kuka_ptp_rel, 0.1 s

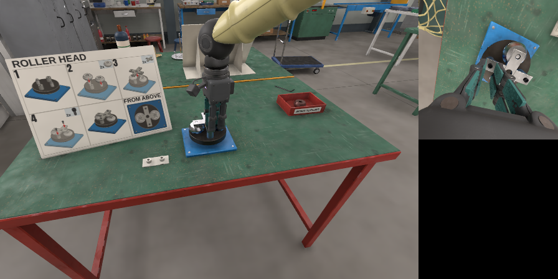R joints 155 20 32 115 -35 -58 125, 624 -99 922, 0 0 -100, 99 17 0, 19. Torso joints 405. Camera 134 -12 1264, 76 -11 -64, -14 -99 0

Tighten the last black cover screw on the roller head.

PTP_REL {A1 -1.36, A2 1.42, A3 1.86, A4 -0.23, A5 -2.15, A6 -1.24, A7 -7.26}
